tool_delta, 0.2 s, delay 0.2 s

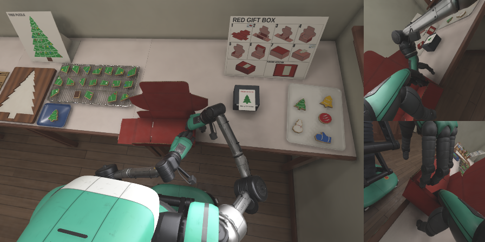R -36 944 326, 9 100 0, -100 9 -1, 35, tips 15 23 124, 21 74 126, 4 72 125, -12 72 121, -28 73 109. L -87 873 229, -5 96 27, -54 20 -82, 81, tips 15 1 124, 21 -95 125, 4 -95 125, -12 -95 122, -28 -96 107. Base. Camera 1764, -11 92 38, 99 12 0

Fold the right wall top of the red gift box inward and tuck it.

R500498505501500500495t500500500i500495500m501495499r500500500l500500500 L501502509496500501485t500501500i501510501m500500500r500500500l500499499 B500500500
